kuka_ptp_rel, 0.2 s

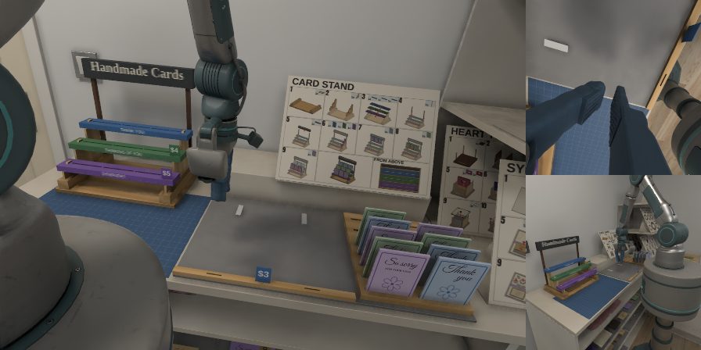R joints 40 32 128 2 19 -110, 354 -263 138, 1 1 -100, -93 37 -1, 13. Torso joints 359. Base. Camera -216 -193 478, 86 -25 -45, -24 -97 8

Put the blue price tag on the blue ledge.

PTP_REL {A1 5.92, A2 0.30, A3 3.09, A4 0.06, A5 -3.38, A6 -5.98}
